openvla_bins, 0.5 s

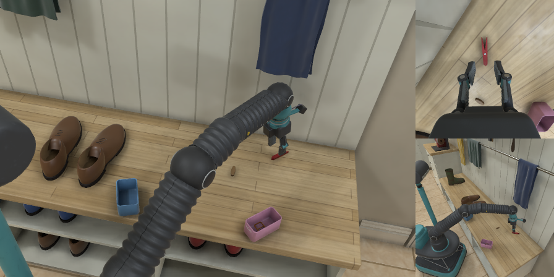R 227 25 1423, 10 63 77, 57 60 -56, 39. Camera 1072, 5 -70 -71

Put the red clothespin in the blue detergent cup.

129 139 143 128 128 128 80
